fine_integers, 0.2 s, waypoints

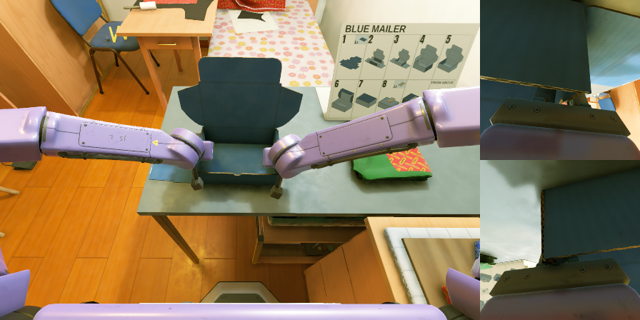R 508 -110 26, 57 -2 -82, 4 100 0, 14. L 536 118 29, 60 -3 -80, 4 100 0, 30. Base. Head 0 55. Camera 120 0 570, 58 0 -82, 0 -100 0
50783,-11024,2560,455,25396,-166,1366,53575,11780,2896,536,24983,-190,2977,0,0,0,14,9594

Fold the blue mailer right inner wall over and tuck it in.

51053,-10948,1927,454,25118,-193,938,52870,12763,8599,463,26820,-101,2377,2,0,6,19,9592
